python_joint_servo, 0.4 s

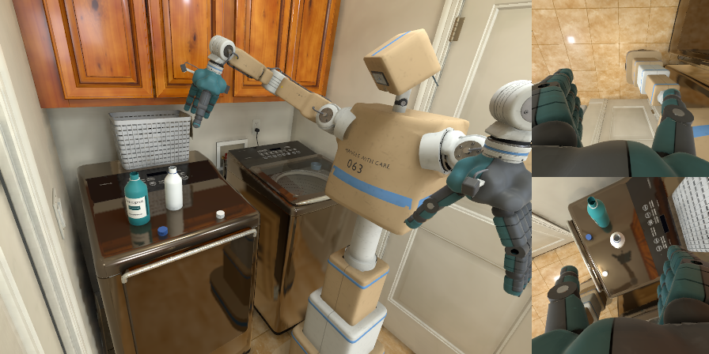R joints 24 104 99 -86 95 -55, 451 -573 425, 31 -18 -93, -39 -92 5, 156, tips 0 -96 181, 43 93 184, 14 93 184, -14 93 184, -43 93 184. L joints 28 106 137 -59 96 -37, 282 335 348, 0 0 -100, 0 -100 0, 156, tips 0 97 180, 43 -93 183, 14 -93 183, -14 -93 183, -43 -93 183. Torso joints 746. Camera 864 440 648, -56 -72 -41, -81 58 7
right.servo_j([0.413, 1.823, 1.724, -1.505, 1.655, -0.955])
right.gripper.move(0.156)
right.move_thumb(0.000, -0.096, 0.181)
right.move_index(0.043, 0.093, 0.184)
right.move_middle(0.014, 0.093, 0.184)
right.move_ring(-0.014, 0.093, 0.184)
right.move_little(-0.043, 0.093, 0.184)
left.servo_j([0.485, 1.843, 2.384, -1.034, 1.680, -0.647])
left.gripper.move(0.156)
left.move_thumb(0.000, 0.097, 0.180)
left.move_index(0.043, -0.093, 0.183)
left.move_middle(0.014, -0.093, 0.183)
left.move_ring(-0.014, -0.093, 0.183)
left.move_little(-0.043, -0.093, 0.183)
torso.move(0.746)

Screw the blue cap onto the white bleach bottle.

right.servo_j([0.341, 1.598, 1.780, -1.666, 1.597, -1.074])
left.servo_j([0.491, 1.835, 2.385, -1.035, 1.690, -0.641])
